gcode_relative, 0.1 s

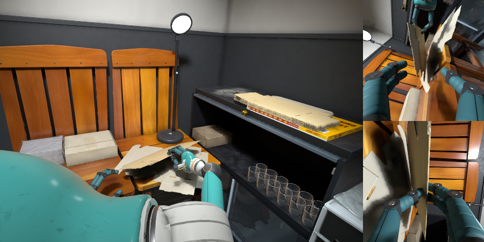R 734 -94 146, 64 75 -17, 10 14 98, 0, tips 0 -7 144, 12 8 146, -12 8 145. L 553 87 102, 91 -42 -1, -14 -28 -95, 68, tips 0 44 146, 12 -41 147, -12 -41 147. Base. Camera -41 -242 626, 92 13 -37, 17 -98 5

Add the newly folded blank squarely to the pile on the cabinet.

T1 G91 G1 X-3.0 Y-0.7 Z19.7 A2.2 B-2.0 C-1.9 S0.0
T1 M100 (index) 0.0 -1.6 -1.2
T1 M100 (middle) 0.0 -1.0 0.1
T2 G91 G1 X-2.9 Y2.7 Z3.2 A0.0 B0.0 C0.0 S79.2
